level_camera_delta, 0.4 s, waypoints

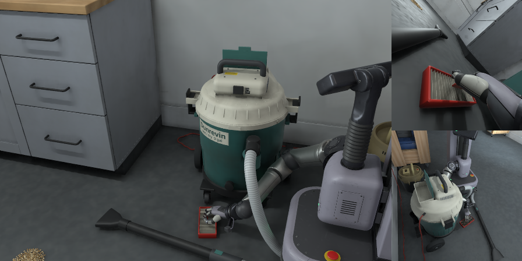R 29 1215 1221, -23 97 13, -73 -26 64, 8, tips 44 68 72, 18 89 104, 3 89 106, -10 91 102. Camera 1240, -2 52 85, 100 4 0

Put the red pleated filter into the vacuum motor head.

R539495489492491490501t500500499i500500500m501501498r500499500
